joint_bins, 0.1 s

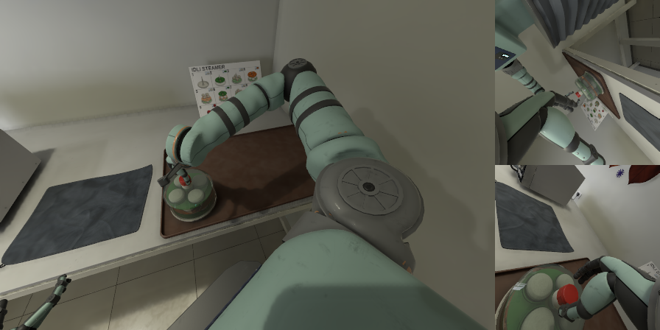R joints 86 62 -87 128 75 -86 117, 426 -132 1154, 1 1 -100, 100 5 1, 48, tips 12 9 105, 18 70 105, 4 70 106. L joints -8 74 -16 126 -37 27 0, 369 224 1141, 90 -38 -21, 39 92 0, 81, tips 13 10 103, 18 -89 104, 3 -90 105. Torso joints 421. Base. Head -44 47. Camera 53 -54 1553, 49 -47 -73, -69 -72 0

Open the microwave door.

136 128 127 134 135 124 135 153 128 128 128 128 128 128 128 128 128 128 128 128 128 128 128 128 255 128 128 128 128 128 128 128 128 128 128 128 128 128 128 128
